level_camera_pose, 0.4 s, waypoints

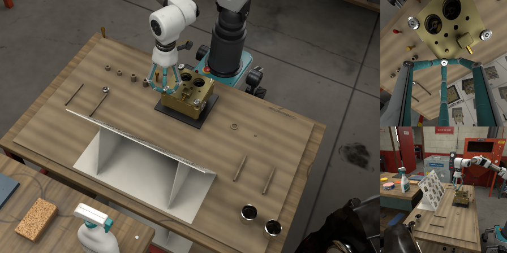R -13 1125 911, -1 100 0, -4 0 -100, 14, tips 0 -14 198, 14 10 199, -7 5 197. Base. Camera 1250, 5 83 56, 100 -7 0
R497781478499600500496500400014t500500500i500500500m500500500 B500500500

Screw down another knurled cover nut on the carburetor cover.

R499781478500600500486500401034t500530487i466468479m529481483
